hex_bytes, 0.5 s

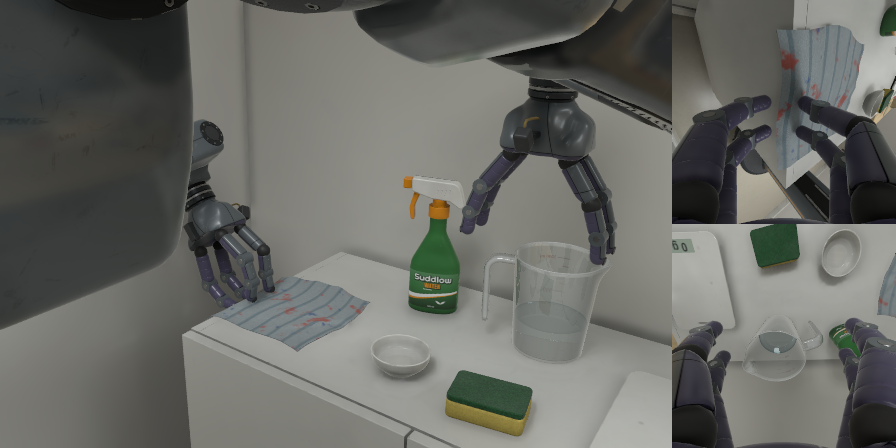R 270 294 792, 0 100 0, -81 0 59, 151, tips 22 -87 176, 22 87 176, -22 87 176, -22 -87 176. L -145 489 997, 50 78 -37, 63 -62 -47, 32, tips 22 26 176, 22 -26 176, -22 -26 176, -22 26 176. Camera 1290, 0 34 94, 100 -1 0

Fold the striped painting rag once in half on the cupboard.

8008018008008008000008008008008008008008008008008008008008098607EF8008117E9E438007B77FF8008538008008528008007BF800
